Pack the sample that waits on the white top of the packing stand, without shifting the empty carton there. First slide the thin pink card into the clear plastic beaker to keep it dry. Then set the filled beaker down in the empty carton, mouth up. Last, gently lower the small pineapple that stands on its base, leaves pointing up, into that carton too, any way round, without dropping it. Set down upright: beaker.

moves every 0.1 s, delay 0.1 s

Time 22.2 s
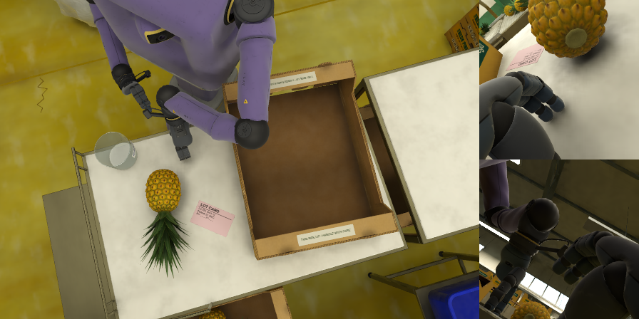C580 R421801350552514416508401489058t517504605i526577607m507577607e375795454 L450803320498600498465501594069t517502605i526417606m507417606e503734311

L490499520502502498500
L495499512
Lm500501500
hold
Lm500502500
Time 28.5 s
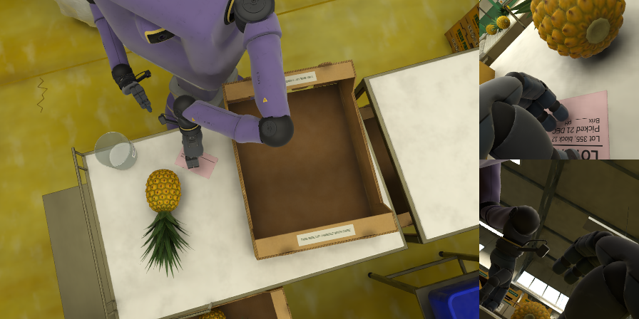C580 R421801350552514416508401489058t517504605i526577607m507577607e375795453 L460802312500600499482501598037t517484605i526432606m507432606e521731311

L483503533501503500500t501513500m500499500
L484503531500503499500t501511500e470510500
L484503529500503499500m500501500e470507500
L486502526500503500500t500497500
L490502521501503500500t499493500
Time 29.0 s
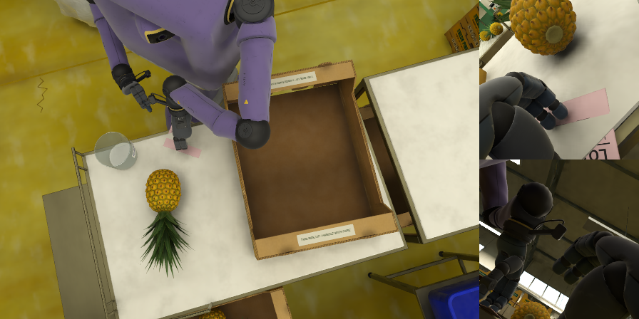C580 R421801350552514416508401489058t517504605i526577607m507577607e375795453 L450803327500600499487501599049t517495606i526430606m507430606e506736311

L494502513t499493500
Lt499495500
L501502503501500500500i500502500
L501502503m500502500
hold
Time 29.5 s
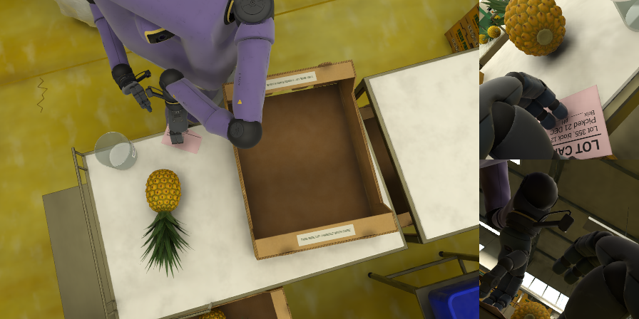C580 R421801350552514416508401489058t517504605i526577607m507577607e375795453 L449803329500600499488502599043t516489606i526430606m507430606e504737311

hold
L500501507m500502501
L500500512i500501500
L499500514m500502501
L499500512
